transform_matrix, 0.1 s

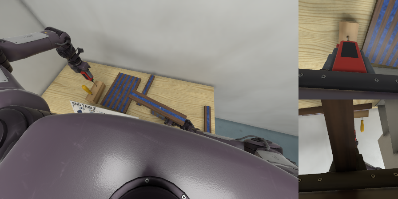R 355 13 111, 25 97 1, -97 25 0, 22. L 457 570 209, 0 0 -100, 3 -100 0, 42. Base. Camera 115 18 790, 42 11 -90, 25 -97 0
right matrix: 0.000 -0.968 0.250 0.355 0.005 0.250 0.968 0.013 -1.000 0.001 0.005 0.111; gripper: 0.022
left matrix: 1.000 0.029 -0.002 0.457 0.029 -1.000 0.002 0.570 -0.002 -0.002 -1.000 0.209; gripper: 0.042
base: 0.000 0.000 0.000

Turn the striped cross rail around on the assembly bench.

right matrix: -0.006 -0.969 0.247 0.355 0.003 0.247 0.969 0.014 -1.000 0.007 0.001 0.111; gripper: 0.000
left matrix: 1.000 0.029 -0.001 0.458 0.029 -1.000 0.000 0.570 -0.001 0.000 -1.000 0.207; gripper: 0.032
